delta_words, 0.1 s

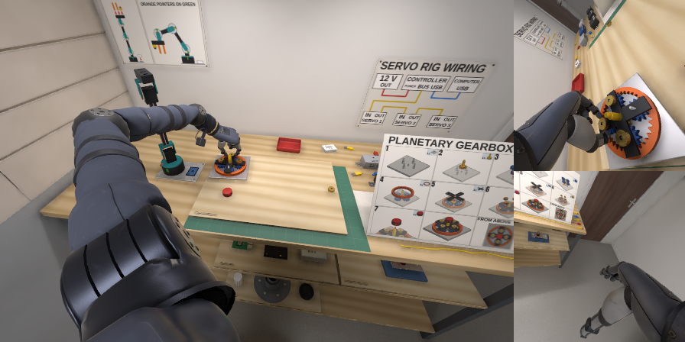R 534 277 -218, 0 100 0, 79 0 62, 96, tips 15 -12 123, 21 106 124, 4 106 125, -13 107 122, -28 104 102. L -106 489 698, -3 96 27, -100 -1 -9, 15, tips 15 -26 124, 15 -68 126, 7 -44 71, -10 -41 65, -22 -39 59. Base. Head 52 40. Camera 546, 0 64 77, 100 0 0

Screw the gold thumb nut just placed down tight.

R right 1 down 1 tipaway 0 L right 1 down 1 ccw 19 close 1t500500500i500500500m500500502r500500501l501500501
